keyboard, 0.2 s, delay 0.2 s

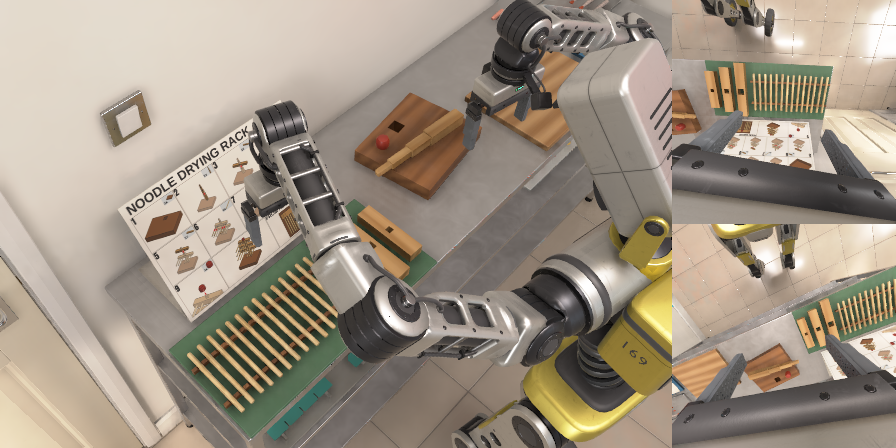R 276 808 796, 0 100 0, -82 0 -57, 110. L -73 836 616, 0 100 0, -82 0 -57, 110. Base. Camera 1253, 0 81 59, 100 0 0

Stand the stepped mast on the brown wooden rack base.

B -7 0 -2.2
